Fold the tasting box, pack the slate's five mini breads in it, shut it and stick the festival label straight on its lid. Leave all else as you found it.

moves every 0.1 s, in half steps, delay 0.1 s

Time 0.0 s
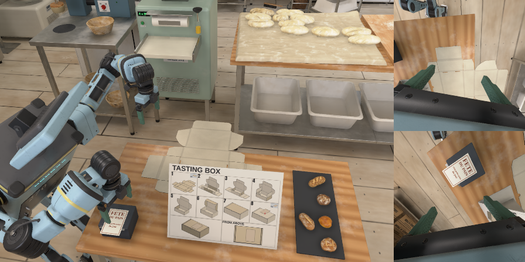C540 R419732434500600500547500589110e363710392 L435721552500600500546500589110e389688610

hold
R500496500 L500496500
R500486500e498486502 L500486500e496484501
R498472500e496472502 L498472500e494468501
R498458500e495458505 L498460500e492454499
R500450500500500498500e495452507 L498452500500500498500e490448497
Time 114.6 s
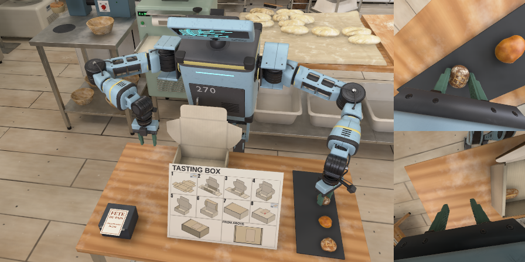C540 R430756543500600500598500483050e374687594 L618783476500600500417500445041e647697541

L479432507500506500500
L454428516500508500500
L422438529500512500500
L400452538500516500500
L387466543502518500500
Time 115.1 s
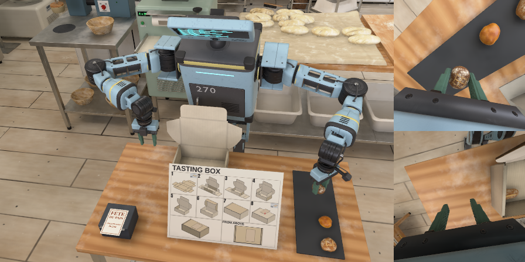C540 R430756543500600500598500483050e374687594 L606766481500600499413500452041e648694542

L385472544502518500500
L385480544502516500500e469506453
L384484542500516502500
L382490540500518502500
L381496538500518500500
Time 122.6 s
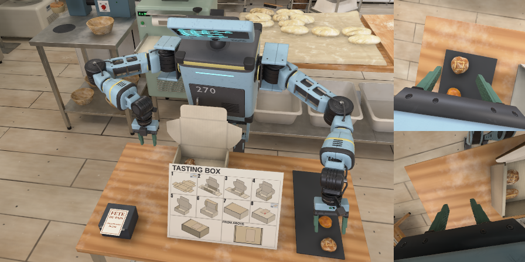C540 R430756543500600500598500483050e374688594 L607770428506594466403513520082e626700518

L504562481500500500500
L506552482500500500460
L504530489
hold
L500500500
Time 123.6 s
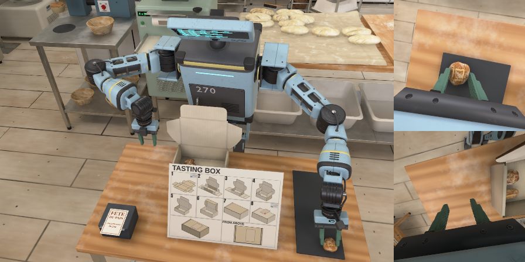C540 R430756543500600500598500483050e374687594 L608779425506594466403514520042e621704515

L487432544502500502500
L479434572506498501500
L470444597507498503500
L466462616509500502500
L471474627509500502500
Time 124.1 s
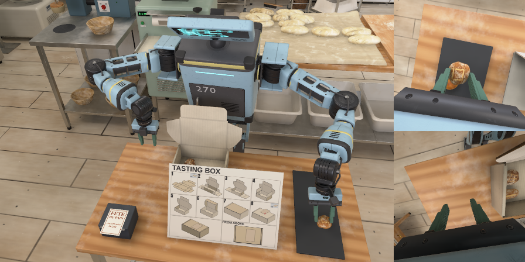C540 R430756543500600500598500483050e374687594 L602764446506595470403512519042e637695527

L475478628509500502500
L469484628511498502500
L458488624511498502500
L435494613511500502500
L413498597511500502500e490496484
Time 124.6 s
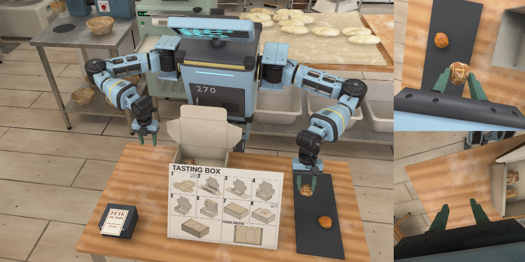C540 R430756543500600500598500483050e374687594 L591760479505597477402509519042e647692540

L394502576511500502500e469506453
L383502563511500502500e451516435
L379504557511500502500e437520426
L381504557511500502500e426518424
L384504560511500502500
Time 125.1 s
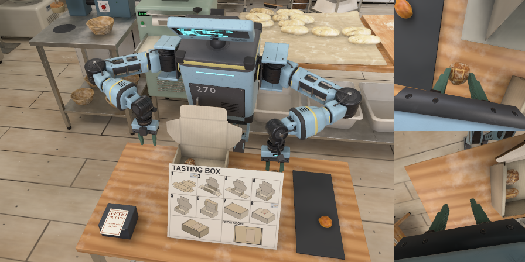C540 R430756543500600500598500483050e374687594 L561761497503599485402506520042e633696523

L385498564509500502500
L386498568509500502500
L386498570509500502500
L386498570509500502500e383518450
L389500571509498502500e378518459
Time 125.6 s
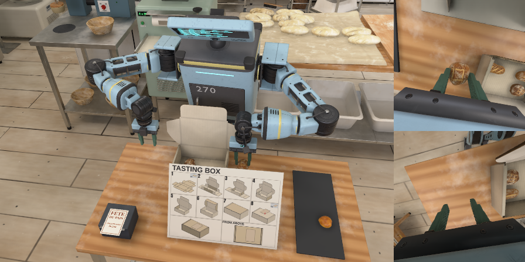C540 R430756543500600500598500483050e374687594 L530760515502600493402503520042e605702507

L394506568509500502500e381524473
L403514564509500502500e392528485
L423518552507500503500
L447520536
L473512518
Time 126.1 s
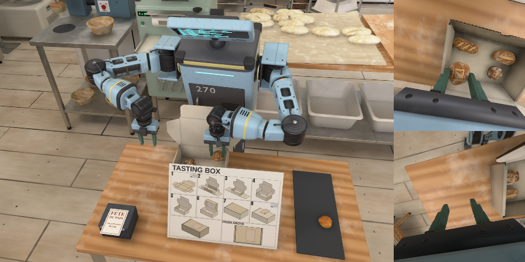C540 R430756543500600500598500483050e374687594 L507764530501600499402501519042e579708503

L491504506
hold
hold
L500538498
L500576500
L502584500
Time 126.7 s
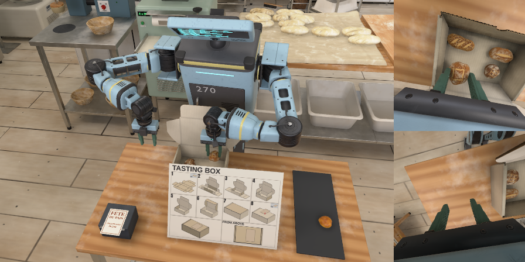C540 R430756543500600500598500483050e374687594 L506770530500600499402501520042e578713504

L500568500500500502518
L500540500
hold
hold
L500494500
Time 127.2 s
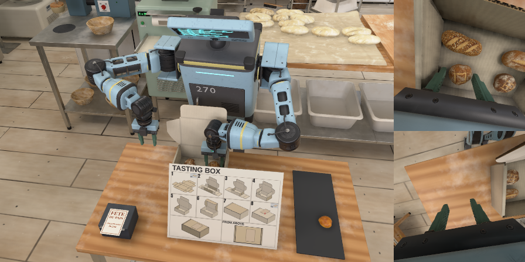C540 R430756543500600500598500483050e374687594 L506782530500600500402500520060e578718506

L500472500
L500442500
L500414500
L507402496500498500500
L546428476502490498500
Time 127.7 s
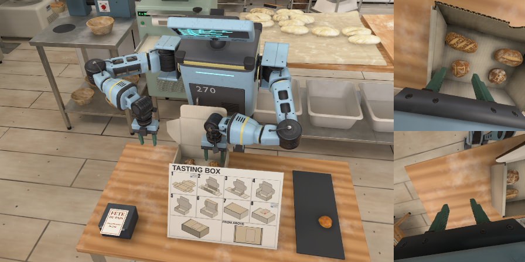C540 R430756543500600500598500483050e374687594 L506767530499600499402499519060e579710503

L588466454502484498500
L610492441500482500500
L612502441500480500504e629478529
L608504443500480500500e621476539
L605502446500480500500
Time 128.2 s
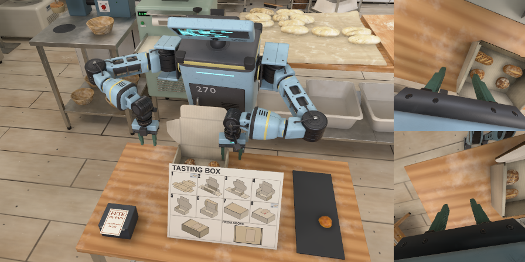C540 R430756543500600500598500483050e374687594 L530761517500600500400500504064e610703509

L607500448500480500500
L611500447500480498500
L613500445500480498500
L612498441500480500505
L610498439500480500500
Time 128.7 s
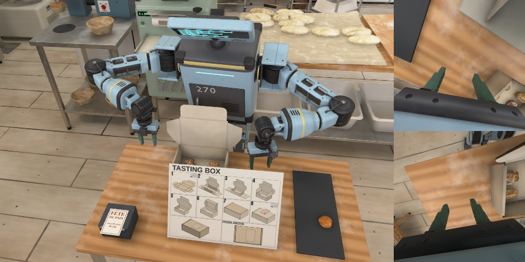C540 R430756543500600500598500483050e374687594 L560761503500600500401500485065e636697526

L607498438500480500500
L602500431500480498500
L594502424500478498506e519484522
L586504414500478500500
L579506405500480500500
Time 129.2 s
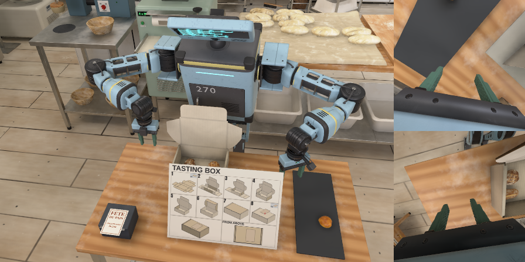C540 R430756543500600500598500483050e374688594 L587761484500600500406500466075e644694535

L572510400500480500500
L566514400500480498500
L561516407498480498500
L556520420498482498500
L546522437498488498500
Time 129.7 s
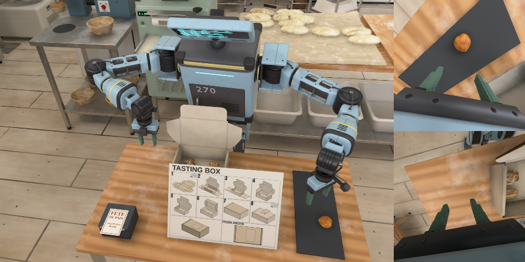C540 R430756543500600500598500483050e374688594 L607764459500600500414500449075e637696527

L533520454500492498500
L517512474
L502506491
L498502500498500500500
hold
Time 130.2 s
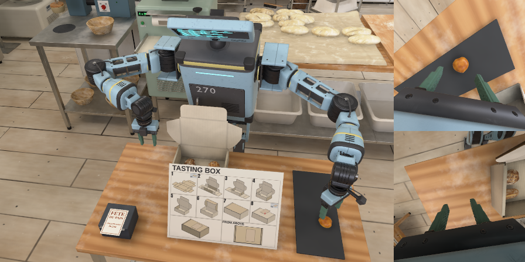C540 R430756543500600500598500483050e374688594 L613767450500600500417500445075e633698523

hold
L499536496e490506492
L501570494
L499578496
L500566498500500498460
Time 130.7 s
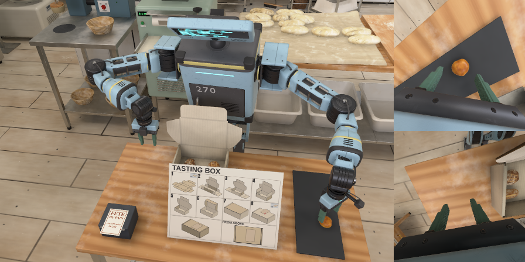C540 R430756543500600500598500483050e374687594 L613777450500600500417500445075e630702521

L500538500
hold
hold
hold
hold
